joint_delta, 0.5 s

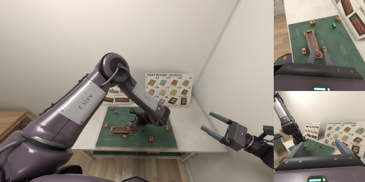R joints -32 64 22 117 -27 37 -124, 467 -236 1076, 50 86 -8, 86 -51 -5, 110. L joints 108 -6 -139 96 -77 13 86, 432 161 894, 6 60 -79, 100 -9 1, 25. Torso joints 756. Base. Camera 135 22 1475, 72 23 -65, 30 -95 0

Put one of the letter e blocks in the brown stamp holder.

R498499503500499501500500 L480560478476497586608475 T499 B500500500
